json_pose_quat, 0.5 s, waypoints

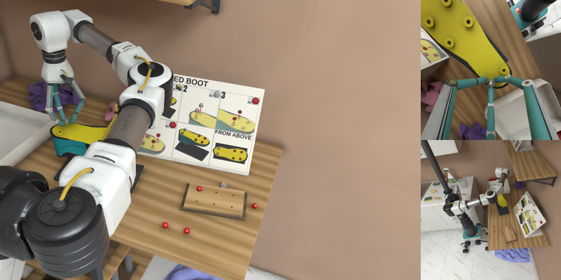R 538 177 185, 0 0 -100, -45 89 0, 18, tips 0 -15 199, 13 8 199, -13 8 199. Camera -238 -471 840, 78 19 -60, 29 -95 8
{"arm": {"position": [0.538, 0.177, 0.185], "rotation": [0.000, 0.229, -0.973, -0.002], "gripper": 0.018, "thumb": [0.000, -0.015, 0.199], "index": [0.013, 0.008, 0.199], "middle": [-0.013, 0.008, 0.199]}}

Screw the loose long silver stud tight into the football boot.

{"arm": {"position": [0.539, 0.177, 0.184], "rotation": [0.001, 0.778, -0.628, 0.001], "gripper": 0.028, "thumb": [0.000, -0.020, 0.199], "index": [0.018, 0.010, 0.199], "middle": [-0.017, 0.010, 0.199]}}
